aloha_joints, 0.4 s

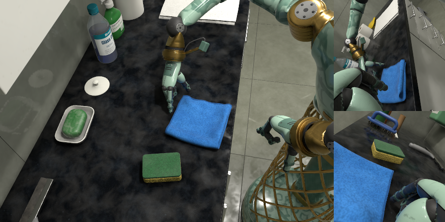R joints 62 91 103 98 -57 -46 -29, 362 -316 19, -11 29 -95, 92 40 1, 55, tips 12 -7 104, 13 86 105, 5 37 62. L joints 97 33 104 113 -74 -66 -22, 327 -8 152, 17 -3 -99, 18 98 0, 60, tips 12 11 103, 13 -87 104, 6 -37 63. Torso joints 705. Camera 641 166 724, -26 -53 -81, -85 53 -7
[1.696, 0.578, 1.811, 1.967, -1.285, -1.145, -0.386, 0.74, 0.012, 0.011, 0.103, 0.013, -0.087, 0.104, 0.006, -0.037, 0.063, 1.086, 1.592, 1.794, 1.709, -0.998, -0.803, -0.499, 0.69, 0.012, -0.007, 0.104, 0.013, 0.086, 0.105, 0.005, 0.037, 0.062, 0.705]

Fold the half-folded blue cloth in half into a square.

[1.696, 0.579, 1.811, 1.968, -1.285, -1.145, -0.386, 0.74, 0.012, 0.011, 0.103, 0.012, -0.088, 0.103, 0.006, -0.037, 0.063, 1.073, 1.620, 1.772, 1.777, -1.012, -0.753, -0.477, 0.69, 0.012, -0.007, 0.105, 0.013, 0.086, 0.105, 0.005, 0.037, 0.062, 0.705]
